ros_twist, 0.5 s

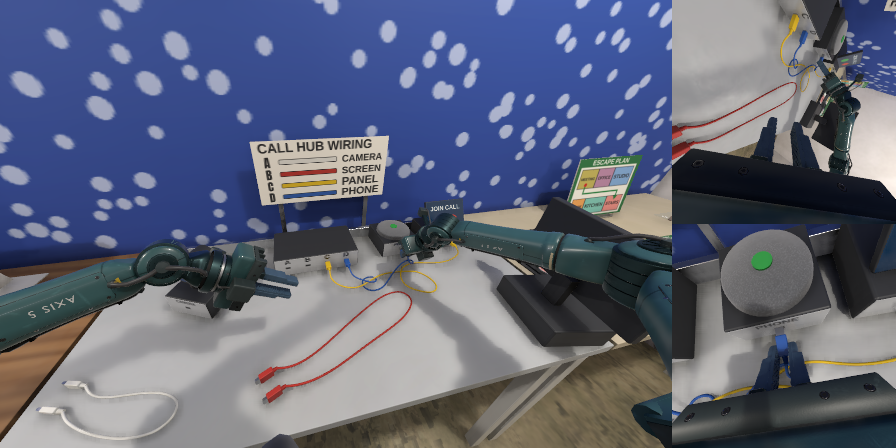R 624 -358 38, 57 3 -82, 5 -100 0, 14. L 443 12 160, 12 -81 -57, 15 -56 82, 21. Base. Camera 117 -18 504, 83 -17 -53, -20 -98 0

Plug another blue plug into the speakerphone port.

right_twist: {linear: {x: 0.011, y: 0.002, z: 0.001}, angular: {x: 0.00, y: 0.00, z: 0.00}}
right_gripper: {position: 0.000}
left_twist: {linear: {x: 0.000, y: 0.000, z: 0.000}, angular: {x: 0.00, y: 0.00, z: 0.00}}
left_gripper: {position: 0.021}
cmd_vel: {linear: {x: 0.000, y: 0.000}, angular: {z: 0.000}}
